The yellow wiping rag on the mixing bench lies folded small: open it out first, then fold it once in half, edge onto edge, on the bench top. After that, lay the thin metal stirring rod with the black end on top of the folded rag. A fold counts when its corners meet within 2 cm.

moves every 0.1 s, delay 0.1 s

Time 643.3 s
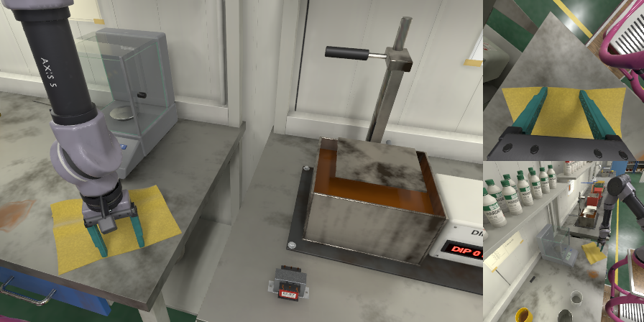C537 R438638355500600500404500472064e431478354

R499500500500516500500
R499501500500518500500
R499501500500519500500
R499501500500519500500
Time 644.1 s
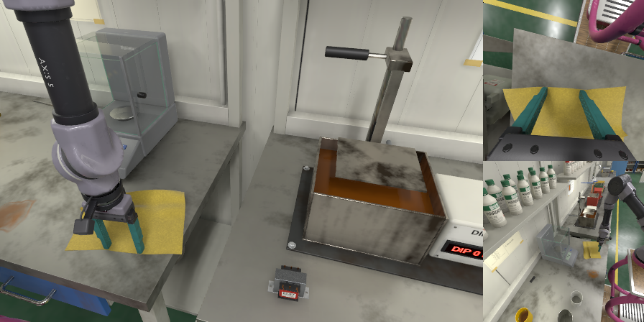C537 R438638355500600500402500522064e432478353

R499501499500519500500
R499501500500521500500
R500501500500522500500
R499501500500522500500
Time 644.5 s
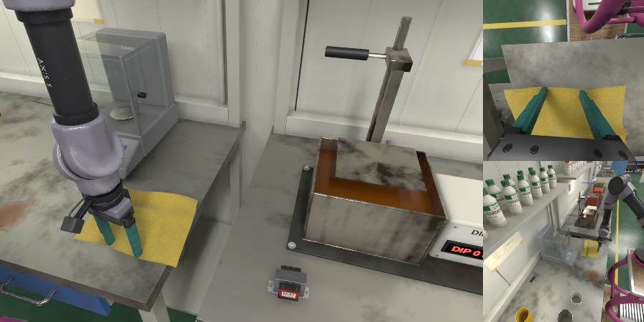C537 R438638356500600500413500548064e432478352

R499501500500526499500
R499501500500529499500
R500501500500521500500
R501501500500511500500
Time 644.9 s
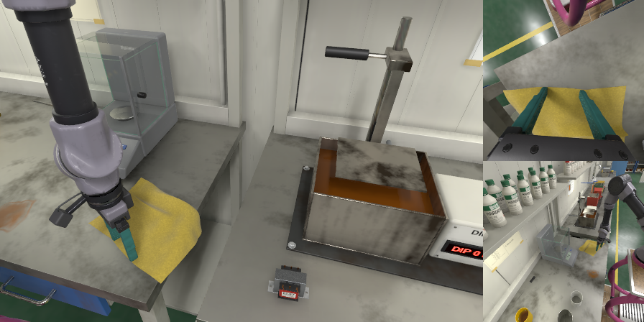C537 R438638356500600500437500577064e432478352

R504501501500511500500
R508501502500516500500
R511501503500519500500
R511501503500519499500
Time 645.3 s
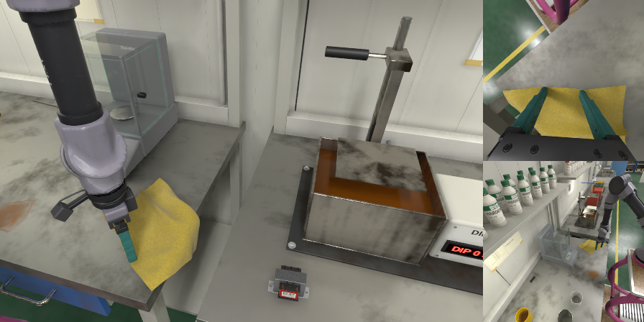C537 R441638357500600500453500588064e434478350

R511501503500519499500
R511501503500519500500
R511501502500519500500
R511501503500519500500
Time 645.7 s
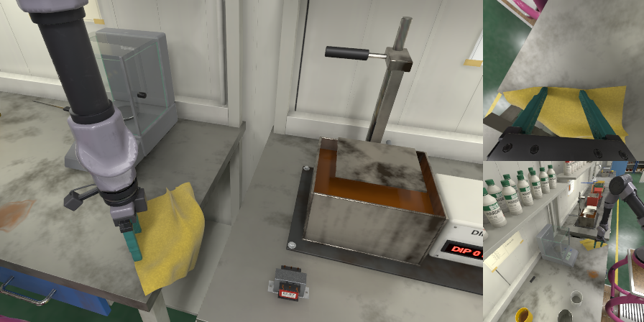C537 R446638358500600500480500598064e435478350

R514501504500519500500
R518501505500519500500
R522501506500519499500
R523501507500518499500
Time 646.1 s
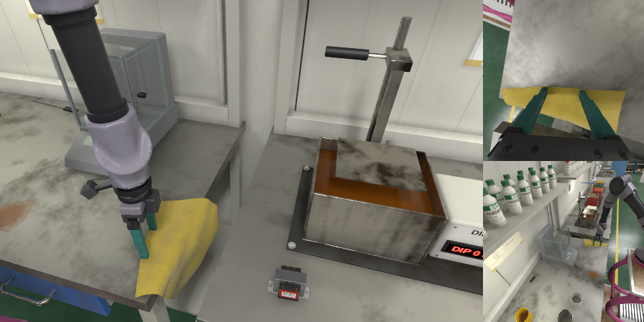C537 R453638360500600500508500600064e436480350

R519501506500514500500
R513501504500510500500
R506501502500506500500
R502501500
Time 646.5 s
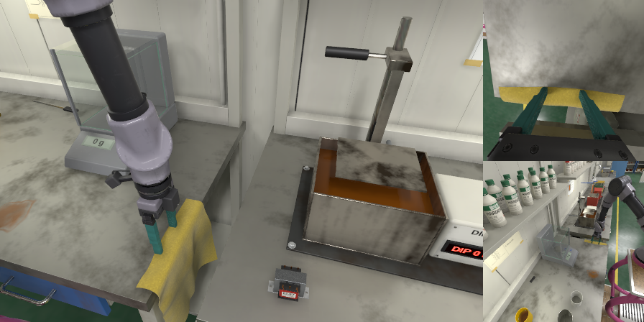C537 R460638362500600500527500596064e437481350

hold
hold
hold
R497501500
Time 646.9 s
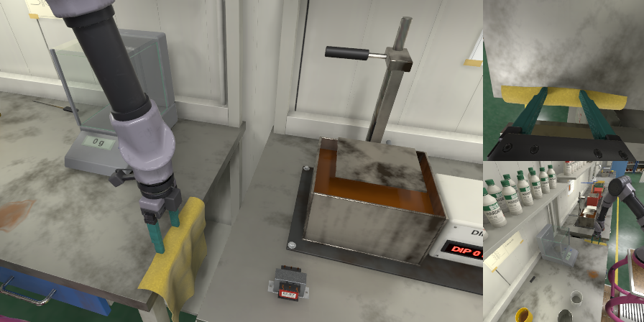C537 R460638363500600500528500596064e437481350

R490501502
R481501504
R469501508
R461501510
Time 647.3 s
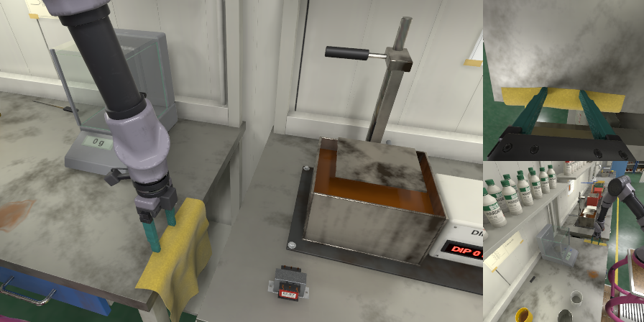C537 R455638364500600500528500596064e434480353

R458501511
R457500511
R457501511
R457501510
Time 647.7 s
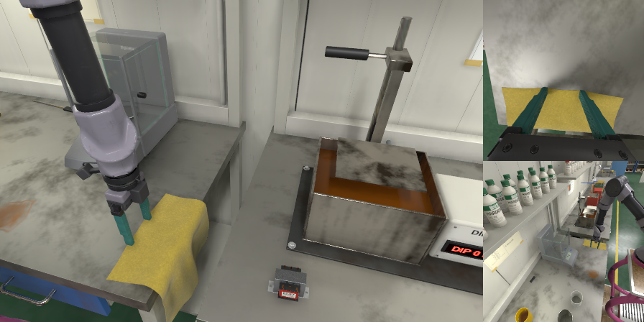C537 R438638369500600500528500596064e425479360

R457501510
R457501511
R457501511
R457501511500500500500
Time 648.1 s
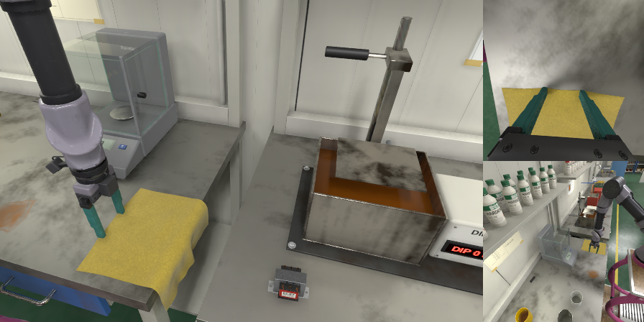C537 R421638374500600500528500596064e414478367

R458501510
R461501510
R469501508
R478501505
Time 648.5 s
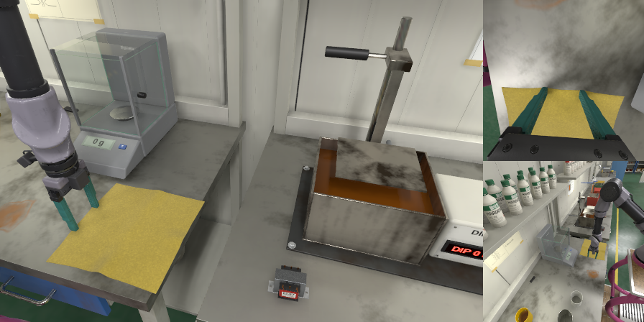C537 R405638379501600500528500596064e402478373

R488501502
hold
hold
R499498499500500500500
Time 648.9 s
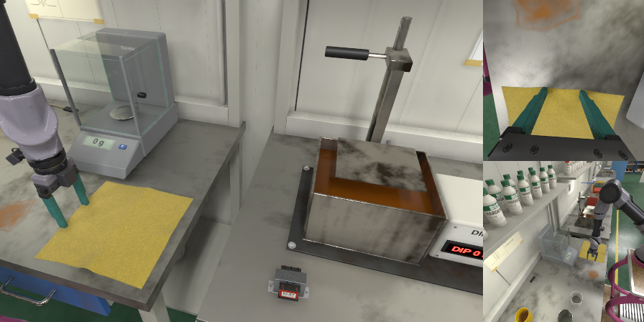C537 R401638380501600500528500596064e400478374

R499491499
R499484499
R499480499
R499481499
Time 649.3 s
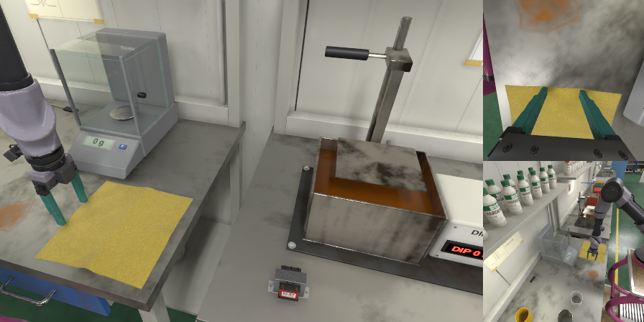C537 R401634380500600500528500596064e397473371

R499488500
R499495500
hold
hold
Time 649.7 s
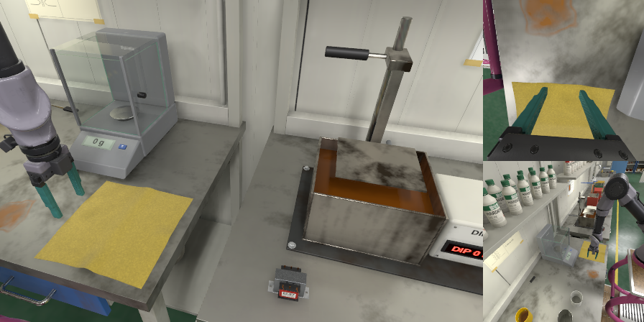C537 R401630380500600500528500596064e394470369

R498506499500499500500
R498513498500498500500
R498514499
R499511499501499500500
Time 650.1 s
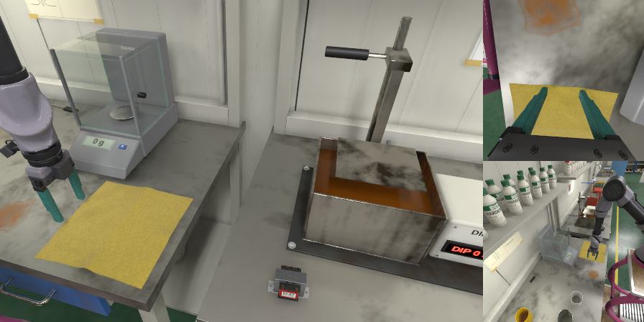C537 R400635380500600499526500597064e397474372

R499510500
R499508499
R499504500
hold
